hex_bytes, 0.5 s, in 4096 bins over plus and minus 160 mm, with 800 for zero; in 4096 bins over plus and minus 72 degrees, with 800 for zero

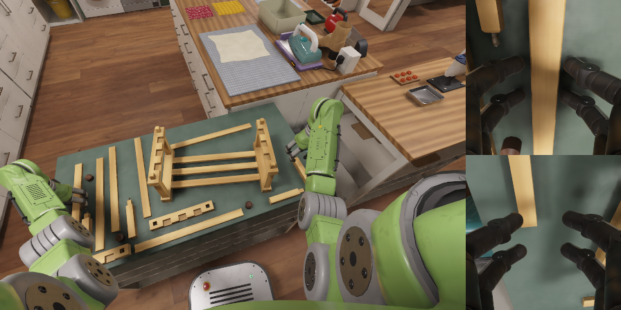R 267 704 462, -7 100 4, -96 -6 -28, 36, tips 18 -26 146, 18 26 147, -18 26 147, -18 -26 146. L -609 780 275, 0 100 0, -94 0 -33, 37, tips 19 27 146, 18 -26 146, -18 -26 146, -18 26 146. Base. Camera 794, 0 84 55, 100 0 0

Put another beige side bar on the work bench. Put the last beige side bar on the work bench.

7CF8F46887FF80D82381980077080180089980080089980080076F8017F763B4D983782483582C80088B800800777801800777801800889800800800800
